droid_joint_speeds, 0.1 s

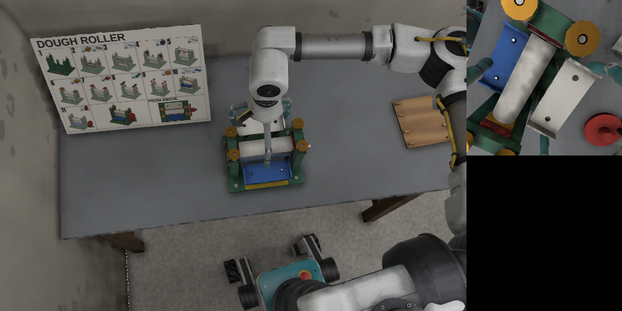R joints 87 24 -92 95 -93 88 -99, 468 17 122, -3 0 -100, 98 -17 -3, 152, tips 0 -91 199, 68 38 199, -67 39 199. Torso joints 376. Base. Camera 93 207 1179, 30 -9 -95, -29 -96 0

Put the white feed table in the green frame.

[-0.05, -0.04, 0.00, -0.12, 0.14, 0.07, -0.08, 0.22, 0.000, 0.000, 0.000, 0.000, 0.000, 0.000, 0.000, 0.000, 0.000, 0.000, 0.000, 0.000, 0.00]
